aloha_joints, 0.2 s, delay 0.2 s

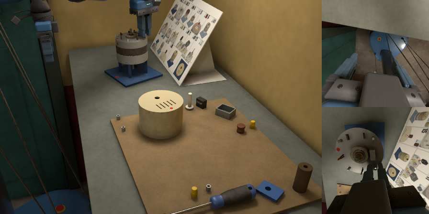R joints -43 42 54 0 -96 -73, 510 191 1026, 0 0 -100, 89 45 0, 16. L joints -3 -47 140 0 -94 3, 161 211 977, 0 0 -100, 0 -100 0, 94. Torso joints 830. Base. Camera 246 -959 1406, 23 83 -51, 96 -28 -1
[-0.053, -0.814, 2.446, 0.000, -1.632, 0.053, 1.00, -0.757, 0.739, 0.946, 0.003, -1.682, -1.281, 0.17, 0.830, 0.000, 0.000, 0.000]

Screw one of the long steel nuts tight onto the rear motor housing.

[-0.054, -0.814, 2.446, 0.000, -1.632, 0.054, 1.00, -0.759, 0.738, 0.950, 0.001, -1.685, -1.285, 0.00, 0.830, 0.000, 0.000, 0.000]
